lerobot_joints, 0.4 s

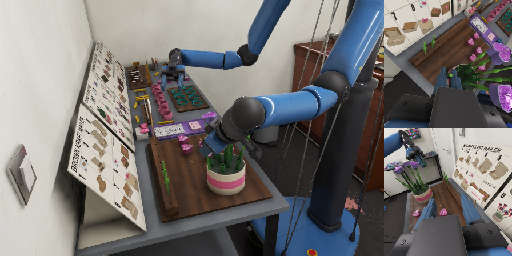R joints 27 18 79 73 -93 -83, 594 -235 253, 42 86 -29, 90 -44 0, 57. L joints 14 30 72 43 -99 -66, 633 197 215, 17 -66 -73, -88 -43 19, 11. Torso joints 832. Base. Camera 899 829 660, -30 -83 -48, -93 37 -6
{"right_j1.pos": 26.7, "right_j2.pos": 18.4, "right_j3.pos": 79.0, "right_j4.pos": 73.3, "right_j5.pos": -92.7, "right_j6.pos": -82.9, "right_grip.pos": 61, "left_j1.pos": 14.0, "left_j2.pos": 29.9, "left_j3.pos": 72.0, "left_j4.pos": 43.5, "left_j5.pos": -98.6, "left_j6.pos": -65.9, "left_grip.pos": 12, "t1.pos": 832.0, "forward.pos": 0.0, "left.pos": 0.0, "turn_left.pos": 0.0}

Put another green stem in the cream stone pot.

{"right_j1.pos": 26.7, "right_j2.pos": 18.5, "right_j3.pos": 78.9, "right_j4.pos": 73.3, "right_j5.pos": -92.7, "right_j6.pos": -82.9, "right_grip.pos": 61, "left_j1.pos": 16.3, "left_j2.pos": 27.4, "left_j3.pos": 74.0, "left_j4.pos": 49.7, "left_j5.pos": -106.5, "left_j6.pos": -70.9, "left_grip.pos": 9, "t1.pos": 832.0, "forward.pos": 0.0, "left.pos": 0.0, "turn_left.pos": 0.0}
